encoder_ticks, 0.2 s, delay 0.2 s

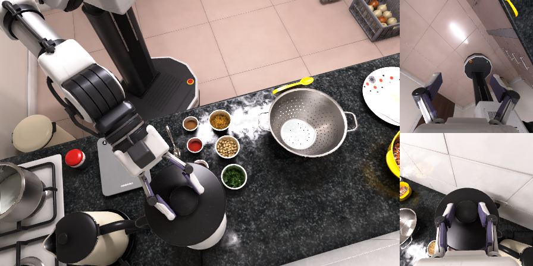R joints 146 34 64 -37 -23 10, 740 -611 427, 78 -26 -57, -32 -95 0, 51. L joints 157 0 79 0 -78 0, 564 247 430, 0 0 -100, 0 -100 0, 96. Torso joints 701. Camera 829 -641 872, -25 31 -92, 86 50 -7
3710,2438,2778,1626,1783,2164,51,3830,2049,2943,2047,1163,2048,96,701

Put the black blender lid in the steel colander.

3686,2342,2792,1702,1769,2168,30,3830,2049,2943,2047,1163,2048,96,701
